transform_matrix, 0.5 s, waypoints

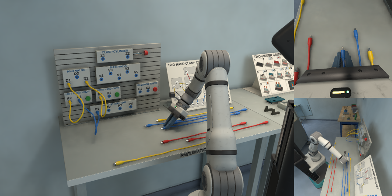R 311 -414 17, 52 37 -77, 58 -81 0, 13. Base. Camera 149 679 606, 22 -90 -37, -97 -24 0
matrix: 0.622 0.583 0.523 0.311 0.446 -0.813 0.375 -0.414 0.643 0.000 -0.765 0.017; gripper: 0.013
base: 0.000 0.000 0.000

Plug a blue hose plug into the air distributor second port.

matrix: 0.706 0.420 0.570 0.340 0.266 -0.903 0.336 -0.410 0.656 -0.086 -0.750 0.051; gripper: 0.000
